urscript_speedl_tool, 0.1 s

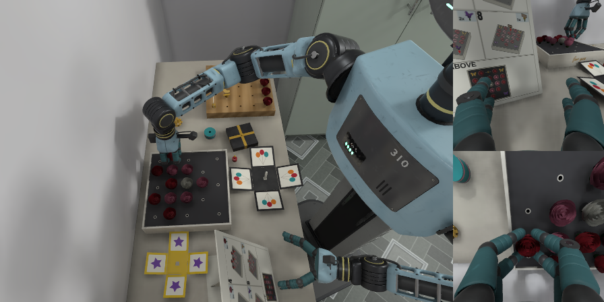R -183 798 477, 0 100 0, 5 0 -100, 7, tips 19 -12 130, 19 12 130, -19 12 130, -19 -13 130. L 161 827 153, -95 26 19, 20 0 98, 112, tips 19 66 131, 19 -66 131, -19 -66 131, -19 66 131. Base. Camera 1642, 0 85 53, 100 1 0

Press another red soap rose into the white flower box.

speedl(in_tool([-0.003, -0.003, 0.022, 0.00, 0.00, 0.00]), a=5) # right
rq_move(255) # right
set_thumb([0.000, 0.000, 0.000]) # right
set_index([0.000, 0.000, 0.000]) # right
set_middle([0.000, 0.000, 0.000]) # right
set_ring([0.000, 0.000, 0.000]) # right
speedl(in_tool([0.000, 0.000, 0.000, 0.00, 0.00, 0.00]), a=5) # left
rq_move(0) # left
set_thumb([0.000, 0.000, 0.000]) # left
set_index([0.000, 0.000, 0.000]) # left
set_middle([0.000, 0.000, 0.000]) # left
set_ring([0.000, 0.000, 0.000]) # left
set_base([0.000, 0.000, 0.00])
